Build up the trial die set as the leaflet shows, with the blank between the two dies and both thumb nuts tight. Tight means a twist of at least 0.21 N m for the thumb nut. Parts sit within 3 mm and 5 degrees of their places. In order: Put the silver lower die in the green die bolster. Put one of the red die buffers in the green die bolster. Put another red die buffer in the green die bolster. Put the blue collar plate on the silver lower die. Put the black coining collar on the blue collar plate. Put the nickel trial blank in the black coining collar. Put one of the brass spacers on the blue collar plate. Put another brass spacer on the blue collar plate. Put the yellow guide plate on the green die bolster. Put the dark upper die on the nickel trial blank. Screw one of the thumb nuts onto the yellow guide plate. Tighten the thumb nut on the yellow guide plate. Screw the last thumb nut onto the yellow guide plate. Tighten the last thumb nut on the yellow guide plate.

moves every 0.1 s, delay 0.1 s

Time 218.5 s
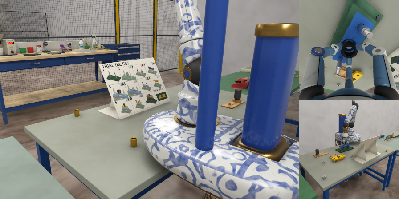C518 R559583529500600500429500570038t500472646i524514646m477513646e530462479

R500510499
R500509499
R500507500
R500503500
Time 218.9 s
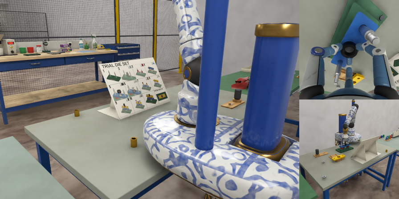C518 R559587529500600500429501570038t500473646i524514646m477513646e530464482

hold
hold
R500500500t500507498i492493497m509495497
Rt500494503i505501503m495503503
Rt500470506i521511505m479512505
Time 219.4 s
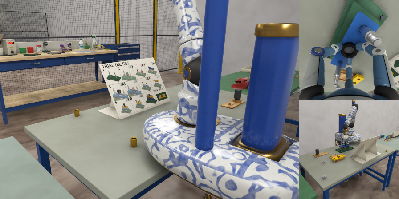C518 R559588529500600500429500570038t500472646i524514646m477513646e531464483

Rt500460504i540523503m459524503
Rt500458499m462522502
Rt500471495i531519498m470517498
Ri517511495m479512494
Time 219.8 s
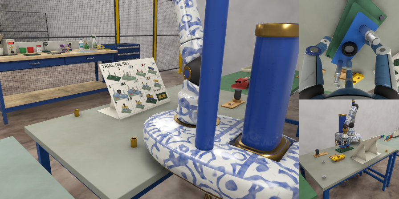C518 R559587529500600500429500570109t500434651i554530652m449529652e531464482

hold
Rt500497499m493504498
Ri502501499
R500498500
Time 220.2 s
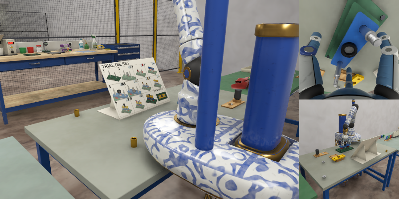C518 R559588529500600500429500570142t500419647i570541647m429541646e531464483

R500489501m501500500
R500477503t500503500i498499500m503499500
R501467514t500508500i493496500m507496500
R504463526500501500500t500512500i490494500m510494500
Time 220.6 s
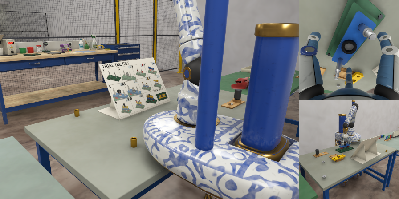C518 R559583529500600500429500570142t500418647i571541647m430541647e531462480

R514468534500502500500t500511500i491494500m509494500
R525478536500502500500t500509499i491495499m509495499e503512521
R535492532500502500500t500506500i491495500m509495500
R542505528t500505500i490495500m509495500
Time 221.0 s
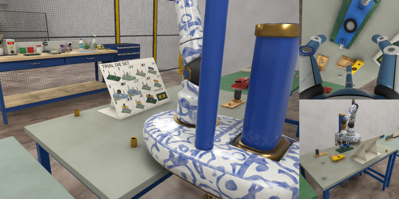C518 R565569543500600500430500572120t500432647i559534647m441534647e532464482

R545515523500502500500t500505500i490494500m510494500
R545520520t500507500i490494500m510494500
R545523519501502500500t500508500i490494500m510494500
R544524519t500508500i490494499m510494499
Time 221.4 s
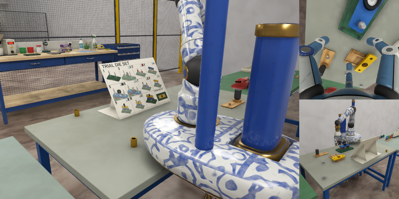C518 R584574553500600499432501573098t500439647i547527647m452527647e540474497

R544525519502502500500t500508500i490494495m510494495
R543526520501502500500t500508500i490494491m510494491
R542526521501502499500t500508500i489494487m511494487e530539522
R541526523501502499500t500510496i490494490m510494490e531542519
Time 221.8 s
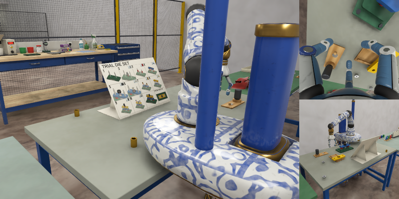C518 R603584562499600499434501575072t500449647i535520642m465520642e554488508

R541526524502502500500t500512492i496498494m504498494e536546515
R539526525502502500500t500512489i497498498m503498498
R529523520t500512490i498499500m502499500
R518519514t500509496i498499499m502499499
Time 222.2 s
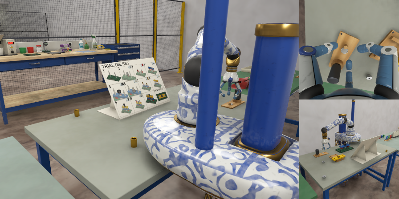C518 R620595572500600499436501577049t500463640i526515633m473515633e569509515

R509511508t500500503i495497498m505497498
R504504503t500496502i499500500m501500500
Rt500500497
Rt500504495
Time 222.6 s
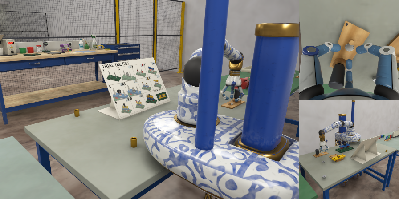C518 R625601576500600499436500577041t500467638i523513631m477513631e576519515

R499501500t500505496
R499508501t500500499i498498499m502498499
R499515502t500501499i501500500m499500500
R500516501t500501500
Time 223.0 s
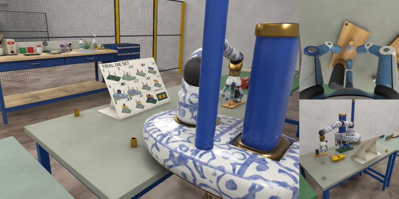C518 R625602576500600500436500577040t500471633i523514632m476514632e576519515

R500512500m499501501
R500509500
R500506500
R500503500
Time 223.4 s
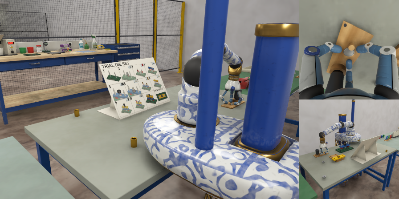C518 R625608577500600500436500577040t500472633i524514632m476514633e577523515

hold
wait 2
R500501500t500503500i498499501m502499501
Rt500505500i496498500m504498500
hold
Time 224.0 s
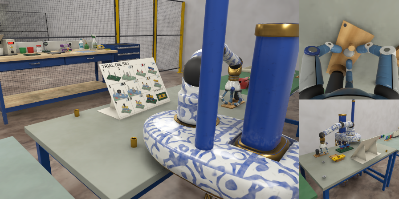C518 R625608577500600500436500577039t500472633i524514632m476514632e577523515

R500501499t500504500i496498500m504498500
Ri496498500m504498500
Rt500502500
Rt500503500i496498500m504498500
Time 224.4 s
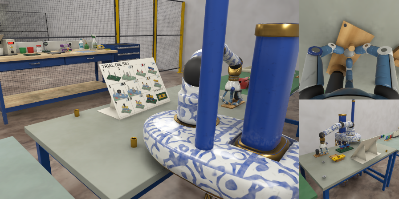C518 R625608577500600500436500577029t500478632i520511632m481512632e577523515

Rt500503500i496498500m503498500
Rt500503501i496498501m503498501
R500500500t500499501i496498501m499500501
R500497500t500500499i498499499m502499499
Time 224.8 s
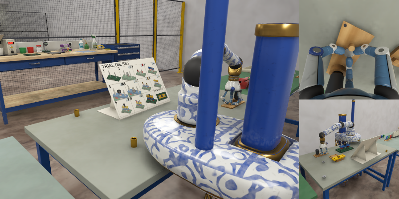C518 R625608577500600500436500577023t500480633i516510633m484510632e577523515

R500494500t500502497i496497496m504497496
R500492500t500503498i498499497m504498497
R499490499t500504499i497498498m505497498
R494488495m505497498
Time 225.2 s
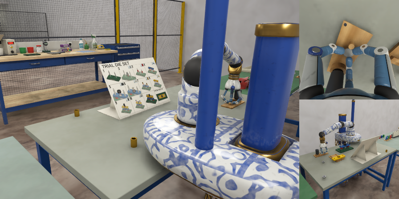C518 R625606577500600500436500577022t500479632i515509632m483510632e576522515

R488484490t500504498
R476479484
R466475479499499500500i496498498m505496497
R460473478499498500500
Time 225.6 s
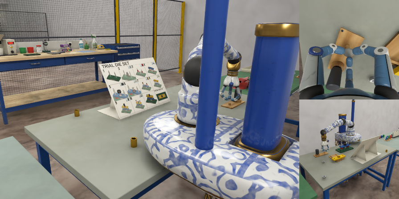C518 R619599572500600501436499577022t500480633i515509632m484510633e569509515

R458473480499498500500m505495496e462459487
R457473482499498500500t500504498e463464485
R456473483e466467482
R457474484499498500500e469469480
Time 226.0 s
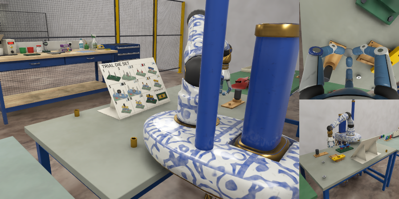C518 R602588564500600501434499575022t500480633i515509632m483510633e552489509

R456474484e471472478
R455475484498498501500
R456477482
R457481478499498500500
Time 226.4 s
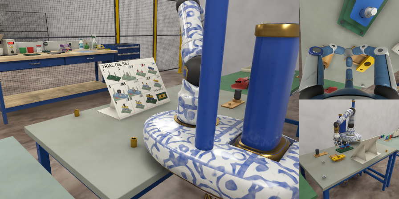C518 R582576556500600501432500574022t500480633i515509632m483510633e539476498

R457486473
R463496467499498500500
R471507462
R482521462499498501500e494490483
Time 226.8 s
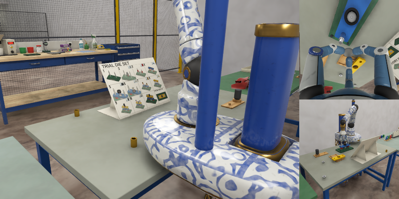C518 R564571544501600501430500572022t500480633i515509632m483510633e531465484

R491530466
R497530477499499500500
R500524488
R500513495
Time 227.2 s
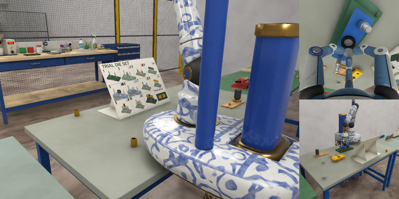C518 R559582530500600500429500570022t500480633i515509633m483509633e530463480

hold
hold
hold
R500504501
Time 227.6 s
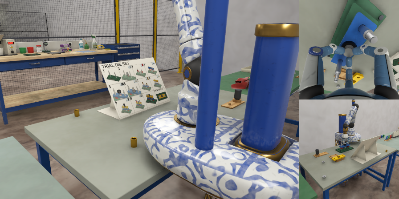C518 R559586529500600500429500570022t500480633i515509633m483509633e530464482

R500508501
R500508501
R500505501
R500503500
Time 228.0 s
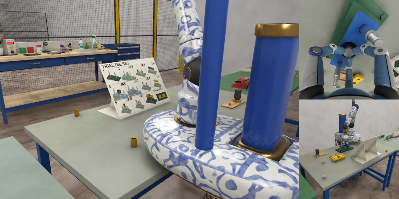C518 R559589529500600500429500570022t500480633i515509633m483509633e530465484

hold
hold
Rt500503498i497498498m504497497
Rt500501499i499499499m502499499
Rt500499500i501500500m499500500
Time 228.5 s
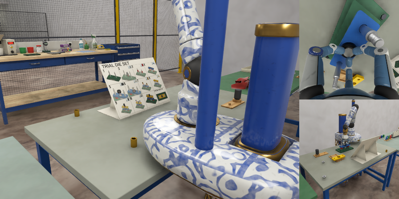C518 R559589529500600500429500570022t500480633i515509633m483509633e530465484

Rt500498500i501501500m499501500
Rt500497500i502501500m498501500
Rt500497500i503502500m497502500
Rt500495500i506504500m495503500
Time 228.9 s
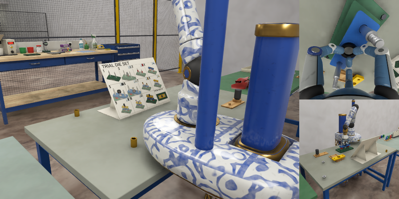C518 R559589529500600500429500570026t500477633i517510632m482510632e530465484

Rm495503500
Rt500496500i504502500
hold
Rt500499500m499501501
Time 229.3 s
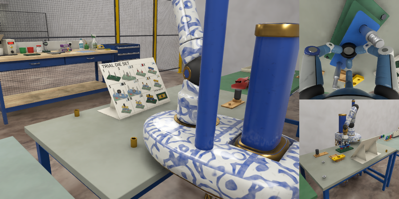C518 R559589529500600500429500570036t500473632i522513632m477513633e530465484

Rt500501500
Rm501500500
hold
Rt500503499i497498499m503498498
R500499500t500501500i500500501m501499500
R500495500
R500490500i501501501
R500489500
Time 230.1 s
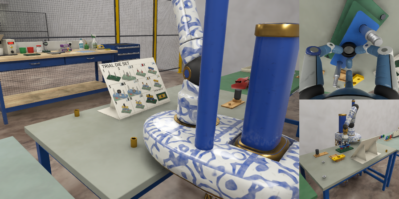C518 R559588529500600500429500570033t500475632i521512633m479512632e530465484

R500491500
R500495500
hold
hold
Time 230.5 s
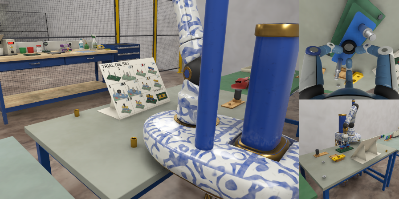C518 R559585529500600500429500570034t500475632i521513633m479512633e530463481

hold
Rt500498502i502501502m498501502
Rt500487510i513507510m487507510
Rt500465516i531517516m469518516
Rt500452512i541523512m459524512
Rt500461505i537521504m463522504
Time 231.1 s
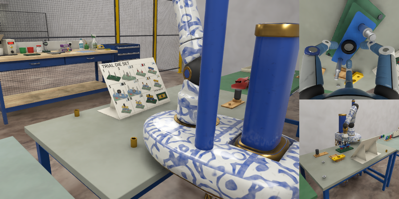C518 R559585529500600500429500570077t500453646i540523646m460523646e530463481

Rt500479499
Rt500489498i511507498m489506498
hold
Rt500497500
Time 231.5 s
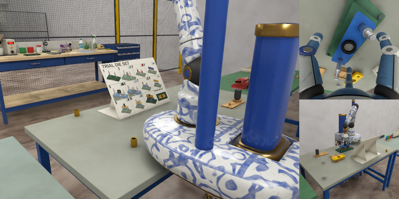C518 R559585529500600500429500570142t500421647i571541647m430541647e530463481

Rt500498500
R499493500t500510500i495497500m505497500
R497480500t500512500i490494500m510494500
R489469500i490494500m510494500
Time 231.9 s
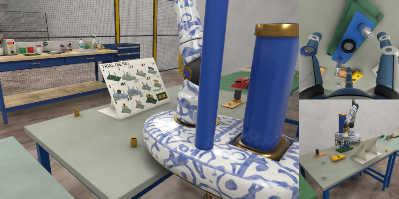C518 R559582529500600500429500570140t500423648i568540647m432539647e530463480

R477464500t500508499i491495499m509495499
R465466500t500506499i491495499m510495499
R456475498500500500500i491495500m510495500
R451484496t500505500i490494500m511494500
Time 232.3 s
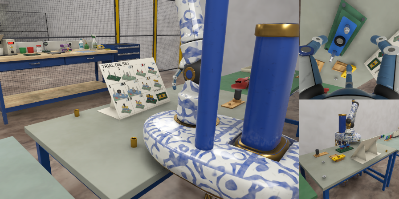C518 R547568529500600501429500570113t500435647i556532647m445532646e530457468

R448491494t500506500i490494500m511493500
R447496492t500508500i490494500m511494500
R447499491500500501500t500508500i490494500m511494500e487501490
R447502490t500508500i490494500m511494500
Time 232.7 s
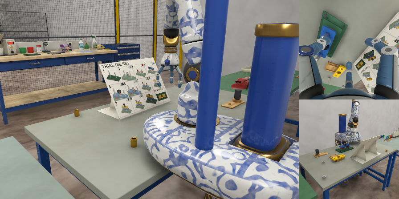C518 R524564526500600500429500570090t500442646i545526647m457525646e527455460

R447504488t500508500i490494500m510494500
R449505487t500508500i490494500m510494500
R449507487t500510500i490494500m505497500
R449508486t500512500i495497500m504497500
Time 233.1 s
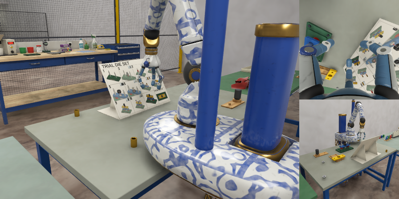C518 R501566521500600500429500571066t500452646i533519647m469518647e520456457

R449508485t500512500i495497500m503498500
R450508485501500502500t500512500m503498500
R450509485t500502500i494497499m505497499
R450509485t500501500i499500500m501499500e473512494
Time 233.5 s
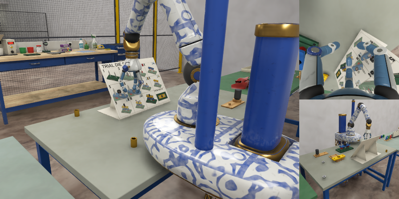C518 R478570514499600501429499571049t500466647i527516647m472516646e510459455

R449510486t500501500i499499500m501500500
R449510487t500506499i496498499m504498499
R449510489t500502500i501501500m499501500
R449511492t500501500
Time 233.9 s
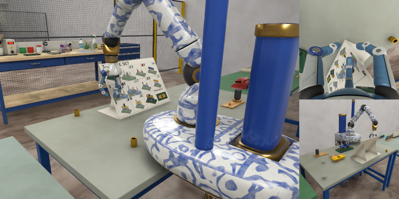C518 R455574508499600501429499571043t500469646i524514646m475514646e498466453

R449512496
R448513502
R449513510501500502500i501500500
R452514518
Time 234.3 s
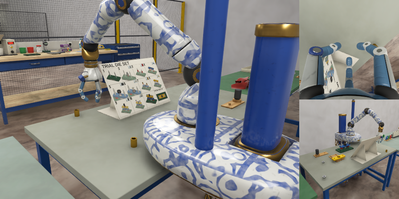C518 R432580507499600501429499570046t500469646i526516646m473516646e484477454

R456515526
R460517532
R466519537
R475520535
